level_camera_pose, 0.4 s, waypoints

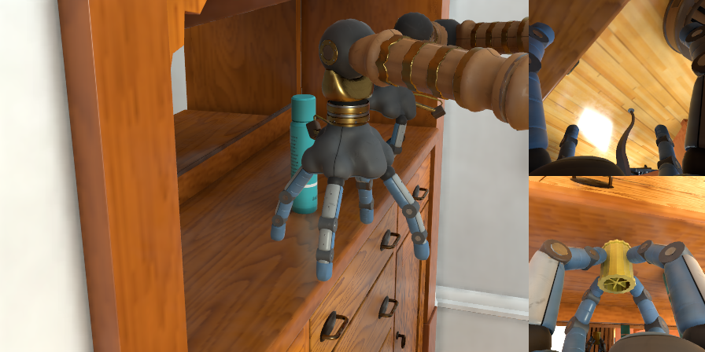R 213 483 1622, -31 95 7, -81 -23 -55, 44, tips 0 -33 178, 32 0 179, 0 31 178, -32 0 178. L 113 446 1064, 0 100 0, 38 0 93, 195, tips 0 110 179, 110 0 179, 0 -110 179, -110 0 179. Camera 563, -1 31 95, 100 2 0
R553621656469595507419477445044t500500500i500500500m500500500r500500500 L528611516500600500538500593195t500500500i500500500m500500500r500500500

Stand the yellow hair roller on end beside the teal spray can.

R548621630470595509414478453029t500509496i485500493m499488495r513501494
